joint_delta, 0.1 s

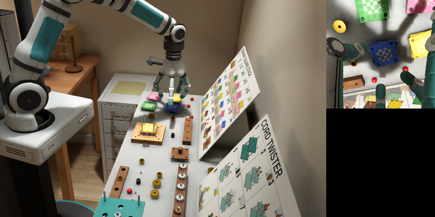R joints -49 22 100 0 58 15, 410 403 85, 0 0 -100, 83 56 0, 69, tips 0 -43 147, 106 -35 135, 25 35 146, -25 34 147, -113 -36 129. Torso joints 540. Base. Camera 748 -686 658, -28 82 -49, 94 34 3

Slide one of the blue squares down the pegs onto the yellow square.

R493535491502470505501t500500500i504499496m500500500r499501500l500500500
